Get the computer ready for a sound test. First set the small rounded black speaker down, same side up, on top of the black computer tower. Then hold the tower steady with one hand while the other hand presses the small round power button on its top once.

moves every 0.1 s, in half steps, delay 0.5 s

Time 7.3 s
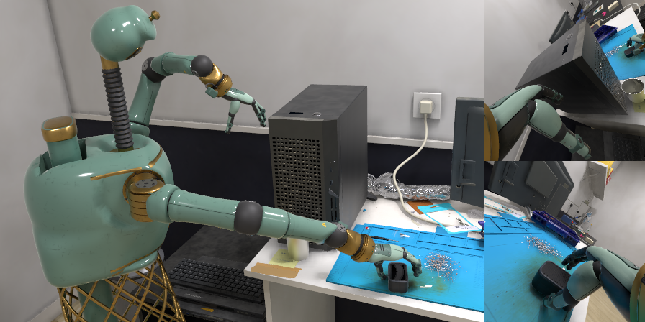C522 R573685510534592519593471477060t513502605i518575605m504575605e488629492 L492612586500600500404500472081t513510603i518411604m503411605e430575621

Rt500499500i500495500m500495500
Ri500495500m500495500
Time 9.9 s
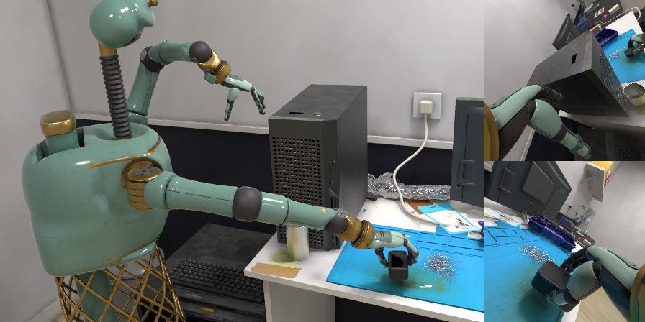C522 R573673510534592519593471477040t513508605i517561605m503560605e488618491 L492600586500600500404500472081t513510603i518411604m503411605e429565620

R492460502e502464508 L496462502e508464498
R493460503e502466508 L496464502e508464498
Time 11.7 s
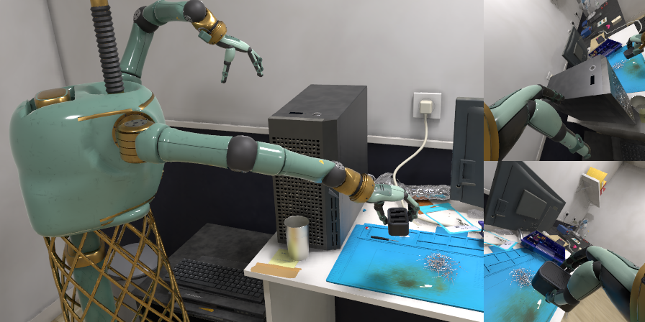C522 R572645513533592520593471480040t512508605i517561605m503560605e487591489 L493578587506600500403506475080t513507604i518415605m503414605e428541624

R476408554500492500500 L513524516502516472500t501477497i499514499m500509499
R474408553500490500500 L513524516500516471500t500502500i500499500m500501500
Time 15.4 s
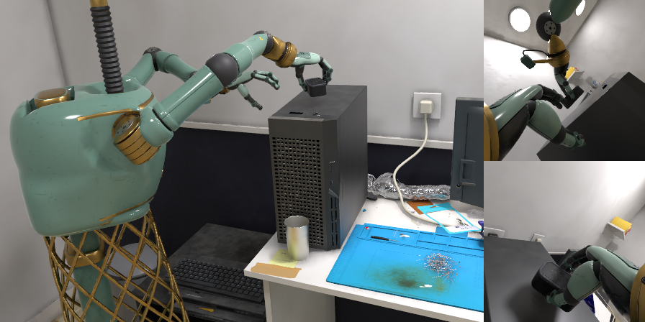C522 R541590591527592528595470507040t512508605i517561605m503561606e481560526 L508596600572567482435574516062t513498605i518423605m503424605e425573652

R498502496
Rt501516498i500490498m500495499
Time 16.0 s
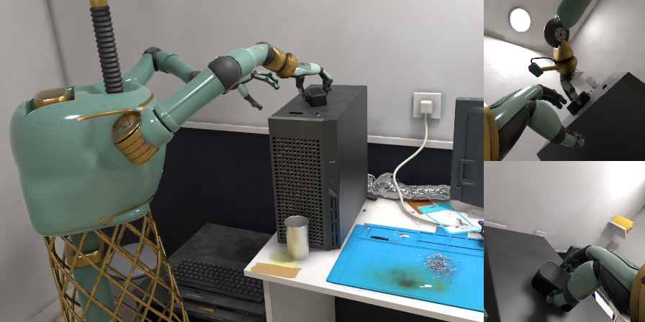C522 R541594591527592528595470507040t512508605i518561605m503561606e482561525 L508596600572567482435574516062t513498605i518423605m503424605e425573652

Rt500496500i500504500m500504500
Rt500490499i500513499m500514499
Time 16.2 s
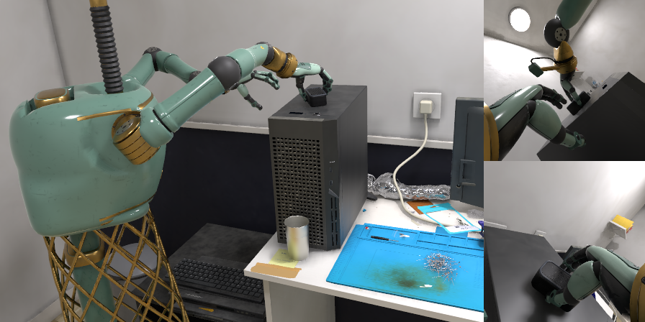C522 R541594591527592528595471507041t513508605i518562606m503561606e482561526 L508596600572567482435574516062t513498605i518423605m503424605e425573652

Rt500494499
Rt500499500i500509500
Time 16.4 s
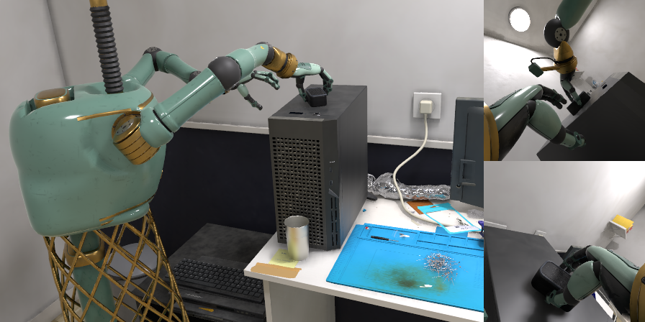C522 R541595591526592528595471507044t513506605i518563606m503562606e482561526 L508596600572567482435574516062t513498605i518423605m503424605e425573652

Rt500503500i500503500
R496498495
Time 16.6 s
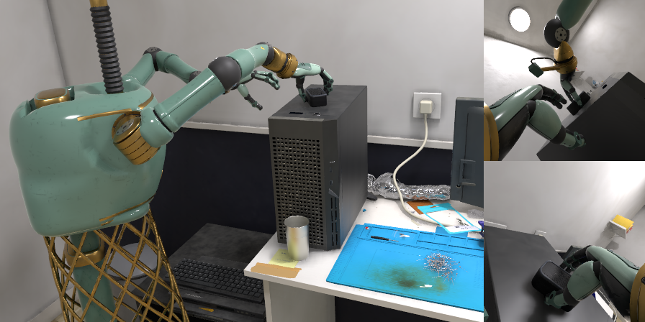C522 R541595591527592528595471507048t513504605i518565606m503564606e482561526 L508596600572567482435574516062t513498605i518423605m503424605e425573652

R496482495
R496464492 L500500493
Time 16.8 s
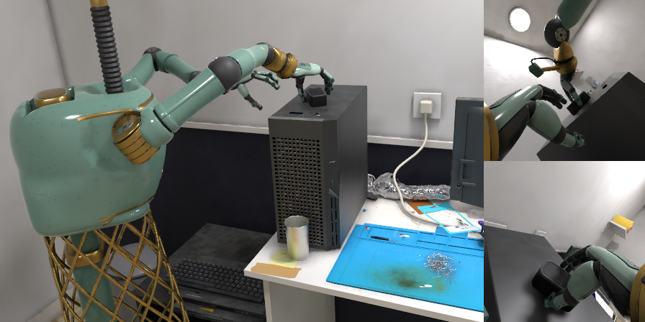C522 R541595591527592528595470507062t513499604i518574605m503573606e482561526 L508596600572567482435574516062t513498605i518423605m503424605e425573652

R493452478497498501500 L505506472
R491450460493494500500 L514514447
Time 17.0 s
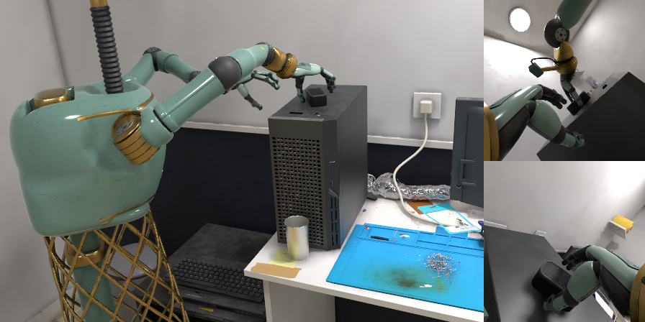C522 R541595591527592528595470507064t513500604i518577605m503577605e482561525 L508596600572567482435574516062t513498605i518423605m503424605e425573652

R490468440486488500500 L523524434
R487490426478484500500e507492447 L529530435
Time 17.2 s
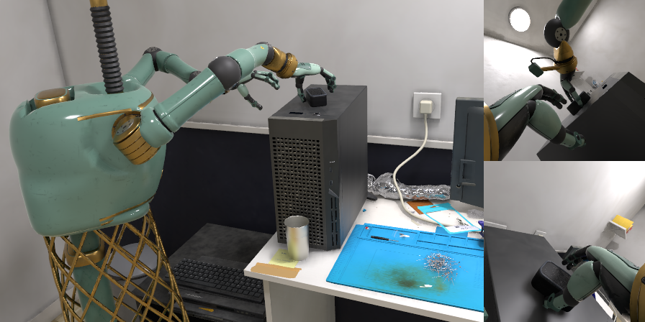C522 R541593591527592528595470507062t513502604i518577605m503577605e481561526 L508596600572567482435574516062t513498605i518423605m503424605e425573652

R485504425476484500500e506498444 L529534450
R485508430478486500500e501500448 L525534466
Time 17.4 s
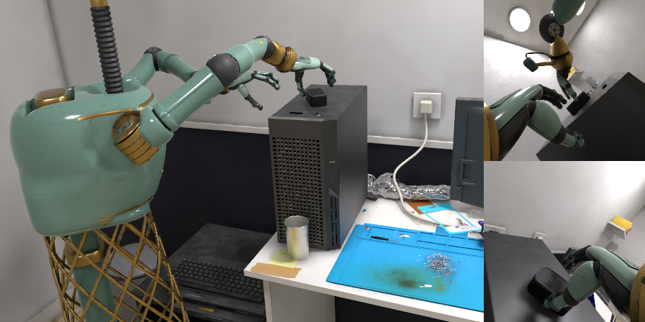C522 R540588590526593527595471508062t513502604i518577605m503577605e480558524 L509597598572567482435574516062t513498605i518423605m503424605e428572651

R484506441483488501500e500502457 L518526483
R486504457486492500500 L510520492
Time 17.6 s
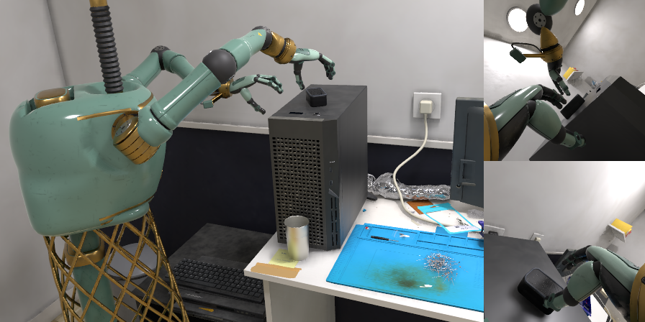C522 R539584584525594523595471513062t513502604i518577605m503577605e480556519 L511599591572567482435574516062t513498605i518423605m503424605e436572647

R490502476490496501500 L504512498
Lt500497500i500503500m500503500
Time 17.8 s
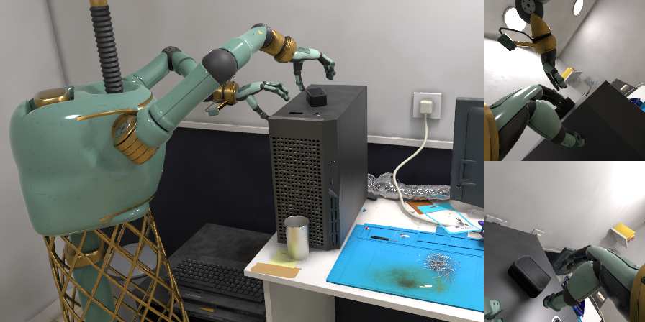C522 R538584575524596516594473522062t513502604i518577605m503577605e480555512 L515603585572567482435574516062t513498605i518423605m503424605e443573643

Lt500493500i500506500m500505500
hold
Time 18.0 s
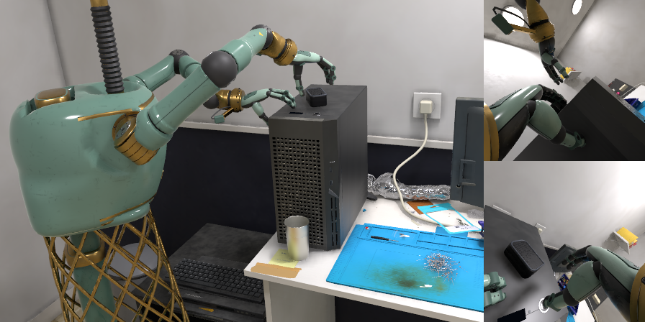C522 R537585568523597511592474528062t513502604i518577605m503577605e480555506 L518606582572567482435574516063t513498605i518423605m503423605e446576641

R501502498 Li500506501
hold
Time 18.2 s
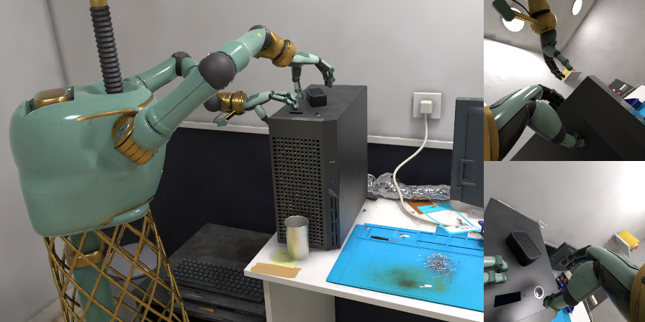C522 R535585565524597508592475531062t513502604i518577605m503577605e479555503 L518607582573566482436575516065t513499605i517421605m503421605e447577640

R503502499
R504502501 Lt501495501
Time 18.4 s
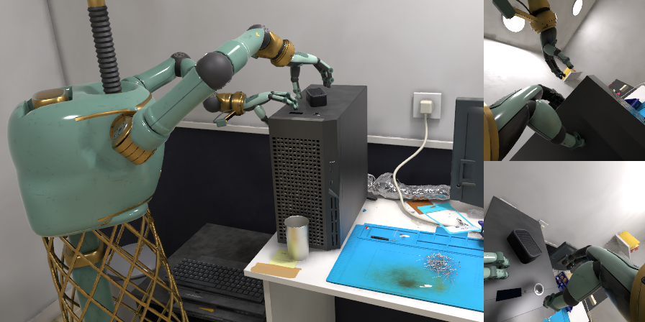C522 R535585565523597507592476531062t513502604i518577605m503577605e479555504 L518607582573566482436575516064t513498605i518421605m503421605e447577640

Lt501497500i500504500m500504500
Lm500503500
Lt501495500i500506500m500504500
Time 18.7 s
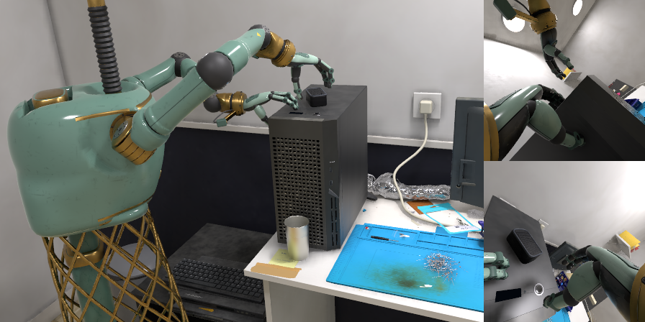C522 R535585565523597507592476531062t513502604i518577605m503577605e480555504 L518607582573566482436575516063t512497604i518421605m503421605e447577640

Li500505501
Rt502501500i500502500 Lt501496501
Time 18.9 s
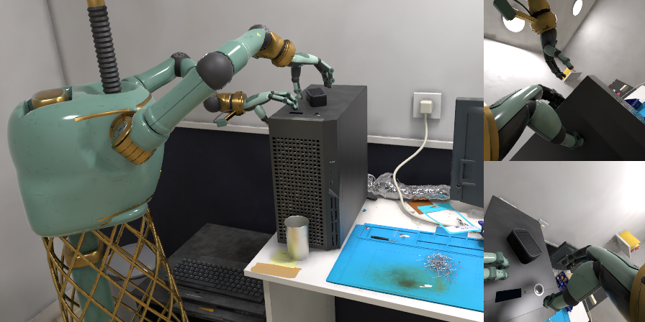C522 R536585565523597507592476531062t513502604i518577605m503577605e480555505 L518607582573566482436575516063t512497604i518421605m503421605e447577640

Rt520510501i501510498m500506501
Rt541533493i502523493m500517500
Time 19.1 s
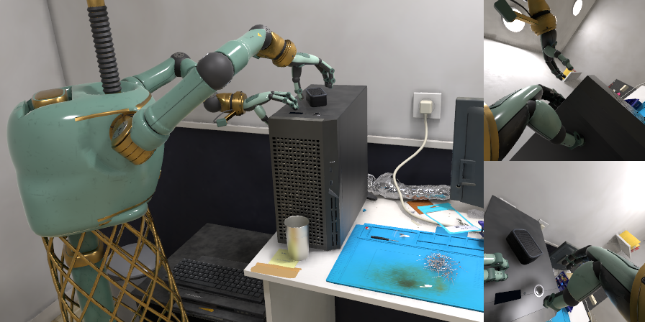C522 R536585565523597507592476531062t513502604i518577605m503577605e480555505 L518607582573566482436575516063t512497604i518422605m504421605e447577640

Rt546554478i504536482m500538492
Rt526567463i503529483m501543483
Rt497559463i502518486m501533481
Rt486538474i501508493
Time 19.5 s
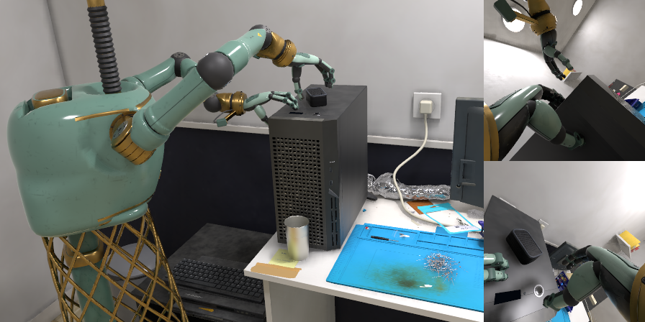C522 R536585565523597507592476531063t517503605i518579605m503578605e480555505 L518607582573566482436575516064t513497605i518421605m504421605e447577640

Rt490516488i500503498m500505495
Rt495502500i496486512m499488509
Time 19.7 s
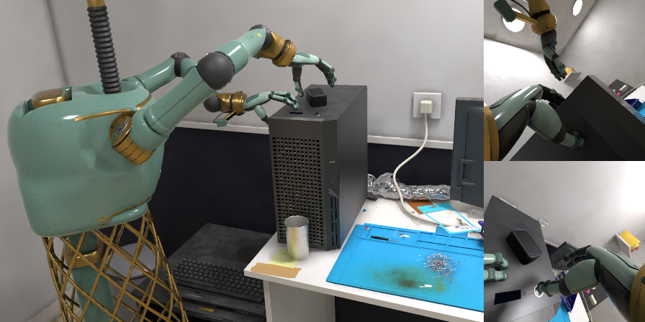C522 R536585565523597507592476531057t551527600i520598599m503595606e480555505 L518607582573566482436575516064t513497605i518421605m504421605e447577640

Rt495486509i492459522m499450518
Rt487474511i493435520m500418497
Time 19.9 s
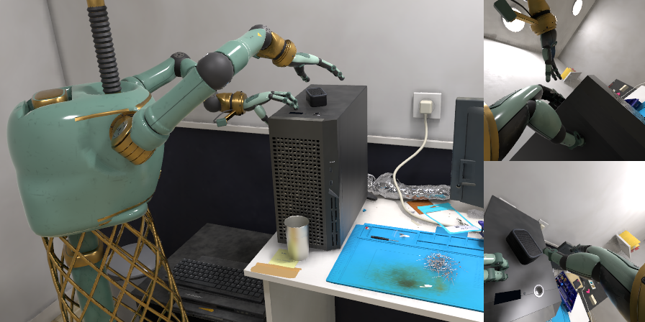C522 R536585565523597507592476531037t562569574i521614588m504623593e480555505 L518607582573566482436575516064t513497605i518421605m504421605e447577640

Rt477463505i497438508m502425468
Rt474464496m503456461
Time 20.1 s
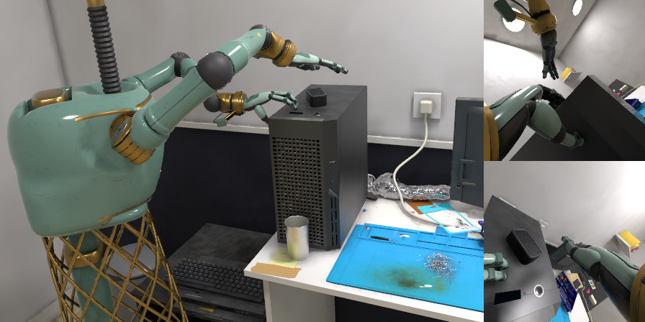C522 R536585565523597507592476531025t552584563i522617585m504627587e480555505 L518607582573566482436575516064t513497605i518421605m504421605e447577640

Ri501481497m502487475
Rt489488496i500495498
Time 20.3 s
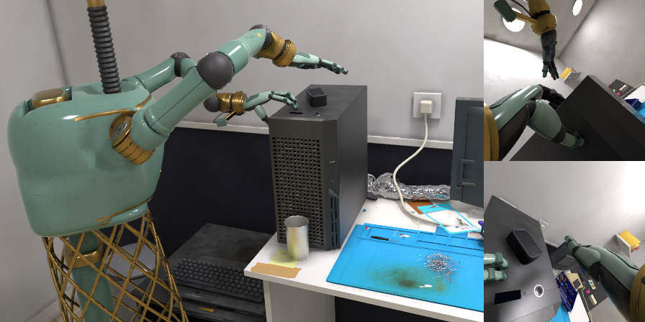C522 R536585565523597507592476531013t549582567i518603597m503612599e480555505 L518607582573566482436575516064t513497605i518421605m504421605e447577640

Rt494494499i500499500m500499495
R502508497t497499499m500500496 Lt501494500
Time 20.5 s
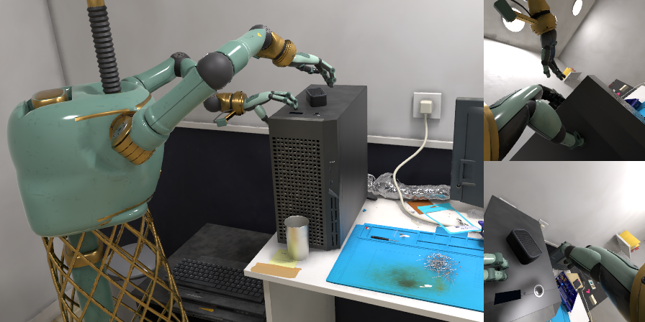C522 R536585565523597507592476531000t538563574i514560608m503549591e480555505 L518607582573566482436575516064t513497605i518421605m504421605e447577640

R502526497t498498499i500499500
R505540496 Li500506500
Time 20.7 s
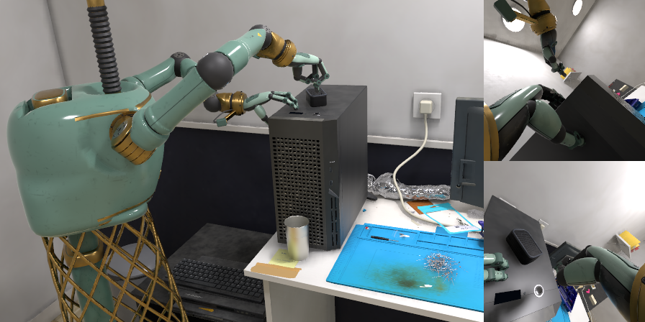C522 R536585565523597507592476531000t523540570i514542605m505537567e480555505 L518607582573566482436575516064t513497605i518421605m504421605e447577640

R504544498t499499499 Lt501495500
R499542497
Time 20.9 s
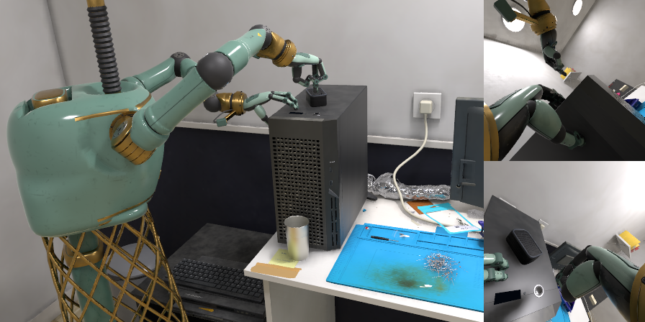C522 R536585565523597507592476531000t519539569i515541605m505536565e480555505 L518607582573566482436575516064t513497605i518421605m504421605e447577640

R499534497 Lm500504501
R501524496
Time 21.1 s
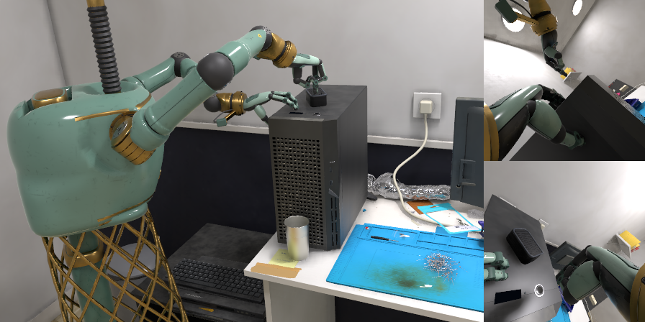C522 R536588565523597507592476531000t518538569i515541605m505536563e480556504 L518607582573566482436575516063t513497605i518421605m504421605e447577640

R501518496 Lt501496501i499504501
R499514497 Lt501498501
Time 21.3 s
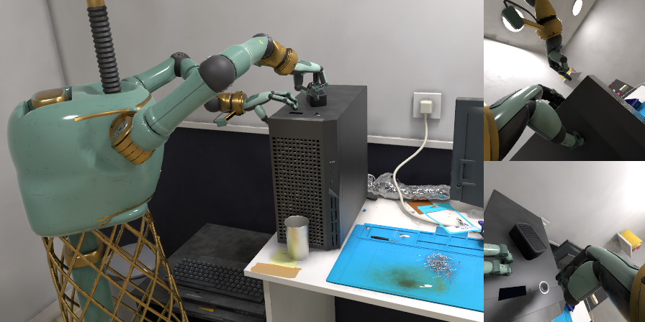C522 R537592565523597507592476531000t518537568i514540605m505537563e481557504 L518607582573566482436575516063t513497605i518422605m504421605e447577640

Lt501499500i500503500m500503500
R499500497 Lt501495500i500505500m500504500
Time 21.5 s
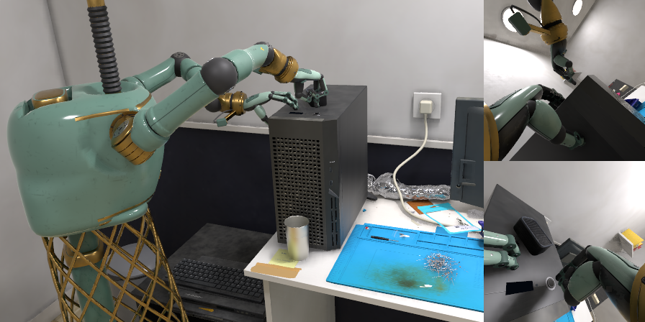C522 R537596565523597507592476531000t518537568i515540605m505537563e482558503 L518607582573566482436575516063t513497604i518422605m504421605e447577640

R501486498 Lt501494500
R501468498e497496501
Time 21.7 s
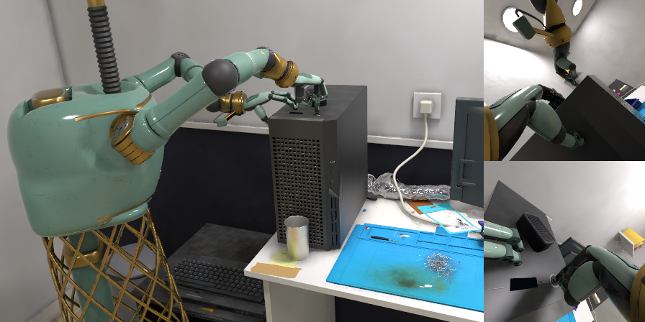C522 R537598565523597507592476531000t517537568i515540605m505537563e482559503 L518607582573566482436575516063t513497605i518422605m504421605e447577640

R499452497 Li500505501
R501446496
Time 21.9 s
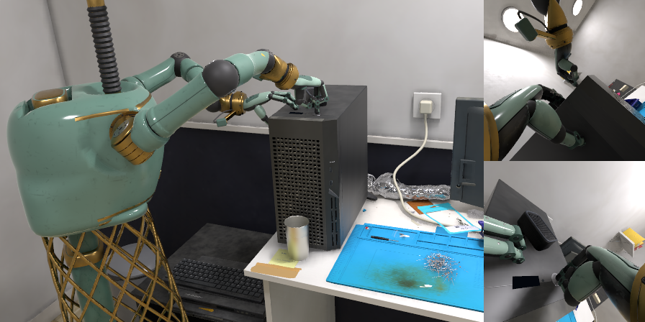C522 R537599565523597507592475531000t517537568i514540605m505537563e482559503 L518607582573566482436575516064t513498605i517421605m504421605e447577640

R499448497
R499462497 Lt501496501
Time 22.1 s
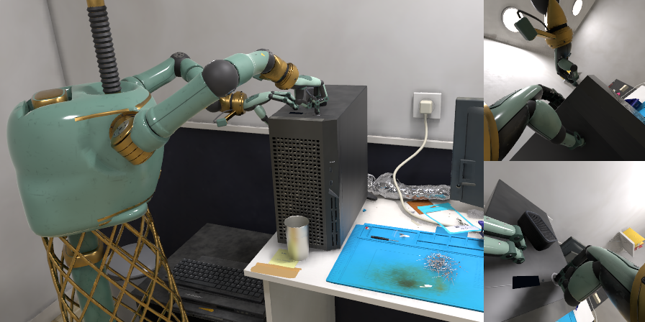C522 R537597565523597507592476531000t517537568i514540605m505537563e482558503 L518607582573566482436575516063t513497605i518422605m504421605e447577640

R499482497
Lt501496500
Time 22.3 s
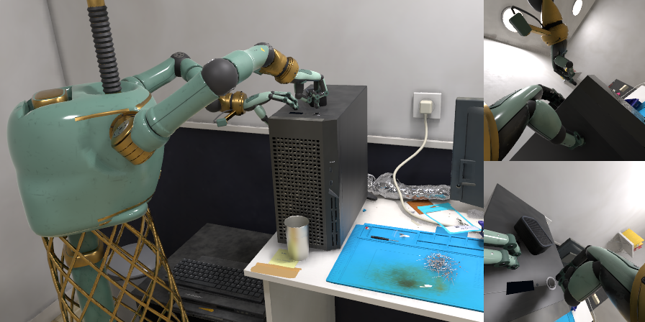C522 R537592565523597507592476531000t517537568i514540605m505537563e481557504 L518607582573566482436575516063t513497605i518422605m504421605e447577640

Lt501494500
hold
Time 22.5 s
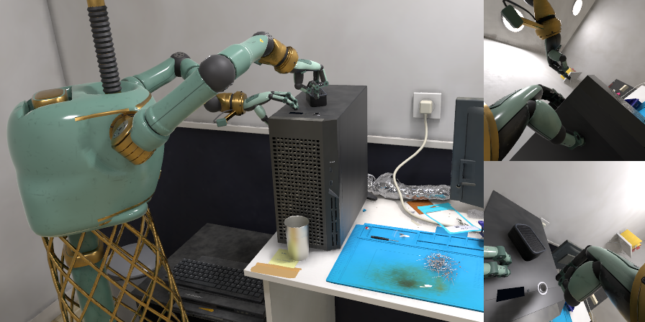C522 R537586565523597507592476531000t517537568i514540605m505537563e480555505 L518607582573566482436575516063t513497605i518421605m504421605e447577640

R494500494 L497500501t501497500i500503500m500503500
R483496486 L483482508t500499500i500501500m500501500
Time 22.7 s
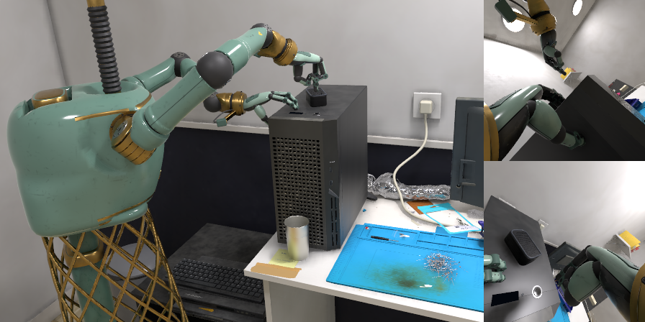C522 R537584565523597507592476531000t517537568i514540605m505537563e480555505 L518607582573566482436575516064t513497605i518421605m504421605e447577640

R472492481 L466466515t500502500i500499500m500499500e464480524
R463488483 L445460521t500508500i500493500m500493500e453482531
R462488484 L433464525t500514499i500490500m500488500
R468490486 L434478526
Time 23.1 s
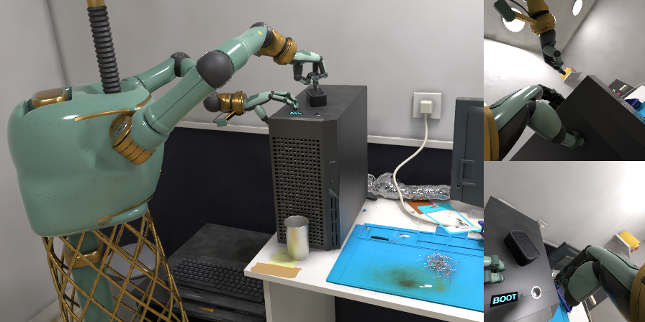C522 R536584565523597507592476531000t517537568i514540605m505537563e479554505 L518607582573566482436575516063t513497605i518421605m504421605e447576640

R478496490 L451492523i500495499
R491500496 L478500512t500503499m500498500
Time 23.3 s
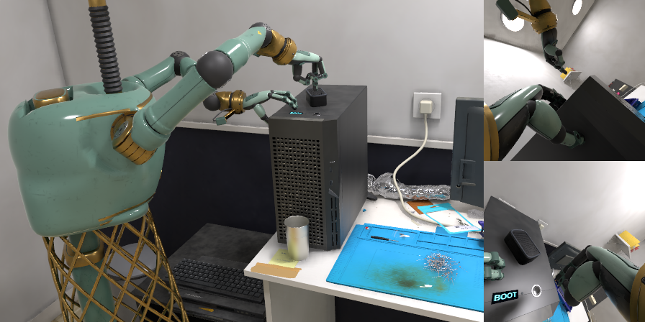C522 R535584564523597507592476531000t517537568i514540605m505537563e478553502 L517604584572567482435574516060t513496605i518423605m504423605e443574643

hold
L501502498
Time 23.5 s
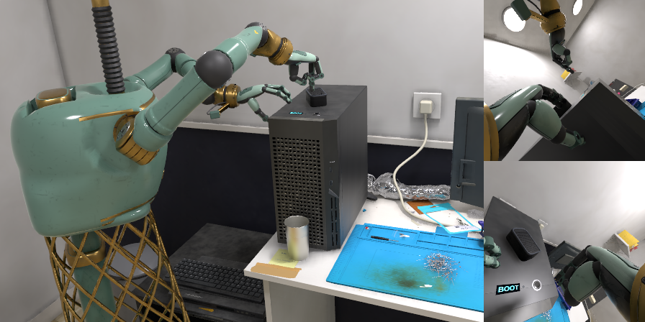C522 R532582562523597508592476531000t517537568i514540605m505537563e476552499 L511600586572567482435574516069t513500605i518418605m504419605e436572647

hold
L495498497
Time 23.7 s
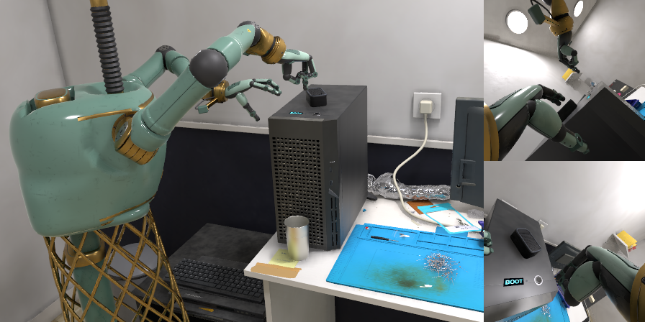C522 R528581560524597508592475531000t517537568i514540605m505537563e475552497 L504598589572567482435575516081t513509604i518412605m504411605e431572649

hold
R492498497
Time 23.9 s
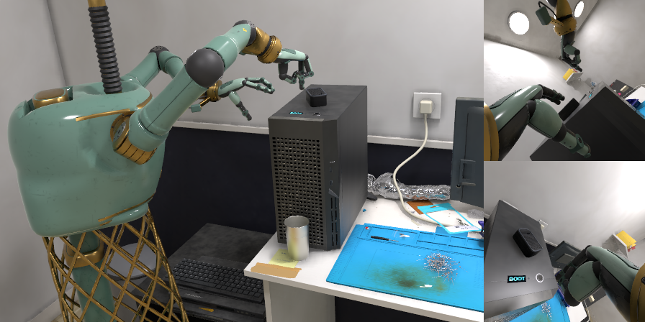C522 R528581561523597507592476531000t517537568i514540605m505537563e475552498 L502598590572567482435575516081t513510603i518412604m504411605e431572650

R491498499
hold
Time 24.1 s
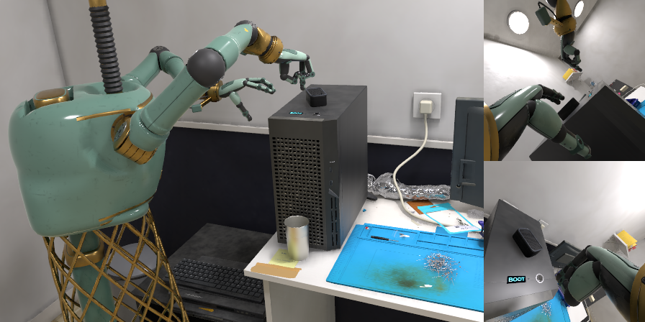C522 R528582561523597507592476531000t517537568i514540605m505537563e475552498 L503598590572567482435574516081t513510603i518411604m504410605e430572650

hold
R497500498
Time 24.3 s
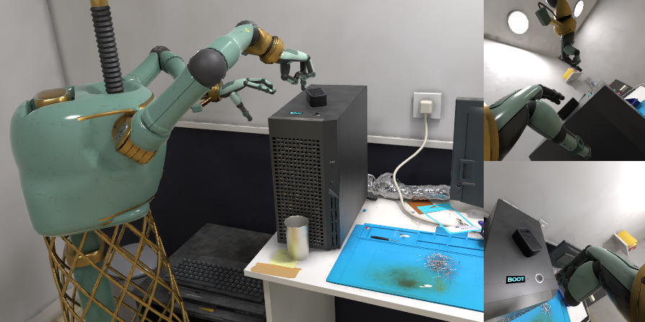C522 R528581560523597507592476531000t517537568i514540605m505537563e475551497 L502598590572567482435574516081t513511603i518411604m504410605e430572650

hold
hold
